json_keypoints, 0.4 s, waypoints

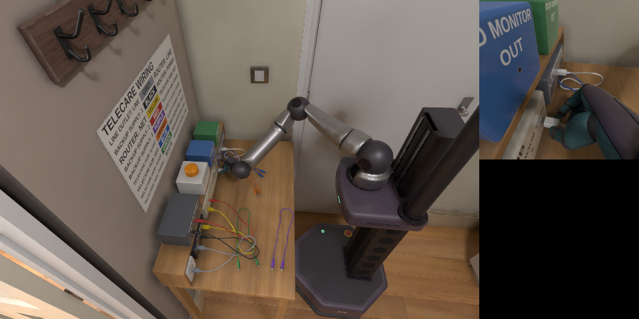R 659 -157 838, 58 -7 -81, -11 -99 0, 2, tips 15 34 124, 16 58 126, 6 44 70, -9 40 62, -21 39 56. Base. Camera 394 685 1845, 14 -67 -73, -99 -13 -6
{"arm": {"points": [589.1, -149.2, 935.4, 660.4, -146.2, 838.3, 658.0, -167.8, 838.3], "thumb": [14.8, 34.1, 124.3], "index": [15.7, 58.1, 126.0], "middle": [6.5, 43.6, 70.2], "ring": [-9.4, 40.0, 62.0], "little": [-20.8, 39.1, 56.0]}, "base": [0.0, 0.0, 0.000]}

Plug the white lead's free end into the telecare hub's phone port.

{"arm": {"points": [590.7, -149.2, 935.7, 661.8, -147.0, 838.5, 659.6, -166.9, 838.5], "thumb": [18.7, 63.1, 111.3], "index": [21.7, 28.0, 111.0], "middle": [6.5, 43.7, 64.9], "ring": [-9.5, 41.0, 57.1], "little": [-20.6, 39.6, 52.5]}}
